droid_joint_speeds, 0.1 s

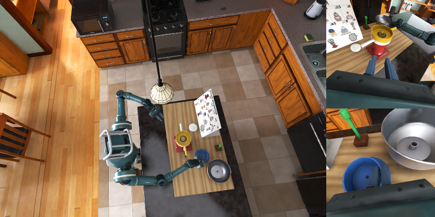R joints 60 11 -46 46 -149 46 17, 760 -153 1002, 73 12 -67, 16 -99 0, 6. L joints 59 91 -42 127 -65 48 -17, 419 248 1246, 54 -63 -56, -76 -65 0, 24. Torso joints 508. Base. Camera 446 -385 2900, 0 41 -91, 99 -15 -7

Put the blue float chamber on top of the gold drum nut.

[0.10, 0.08, 0.01, 0.21, 0.03, 0.25, 0.04, 1.00, 0.00, -0.01, 0.00, 0.00, -0.01, 0.01, 0.01, 0.78, 0.000, 0.000, 0.000, 0.00]
